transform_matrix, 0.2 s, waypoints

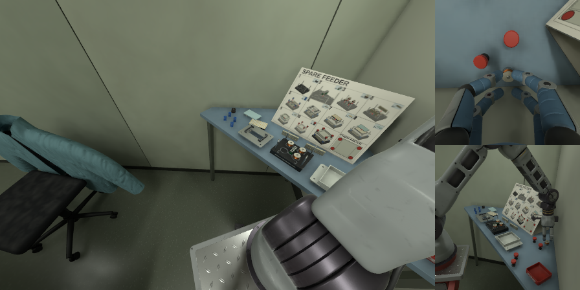R 388 -579 54, -4 -11 -99, 93 -36 0, 14, tips 19 -15 147, 18 15 147, -18 15 147, -18 -15 147. Base. Camera 307 166 527, 66 -21 -73, -30 -95 0
matrix: 0.357 0.933 -0.041 0.388 0.926 -0.359 -0.114 -0.579 -0.121 0.003 -0.993 0.054; gripper: 0.014; thumb: 0.019 -0.015 0.147; index: 0.018 0.015 0.147; middle: -0.018 0.015 0.147; ring: -0.018 -0.015 0.147
base: 0.000 0.000 0.000

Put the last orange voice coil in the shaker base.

matrix: 0.356 0.934 -0.042 0.389 0.927 -0.358 -0.114 -0.580 -0.121 0.002 -0.993 0.044; gripper: 0.018; thumb: 0.019 -0.018 0.147; index: 0.018 0.018 0.147; middle: -0.018 0.018 0.147; ring: -0.018 -0.018 0.147
